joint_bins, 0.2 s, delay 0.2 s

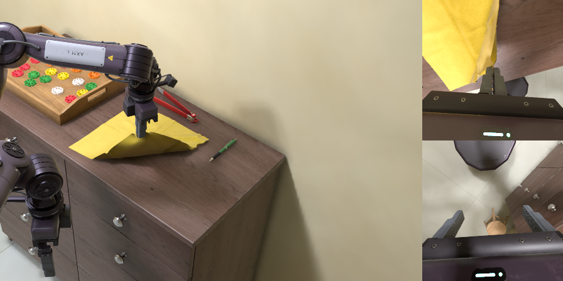R joints 150 10 -100 112 -63 54 -160, 304 44 156, 0 0 -100, 0 100 0, 110. L joints -27 143 16 80 -77 48 -52, 499 440 130, -1 1 -100, 36 -93 -2, 2. Torso joints 561. Camera 460 -672 1079, 16 74 -65, 99 -13 9

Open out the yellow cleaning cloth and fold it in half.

128 128 128 128 128 128 128 255 118 124 142 139 134 118 171 0 128
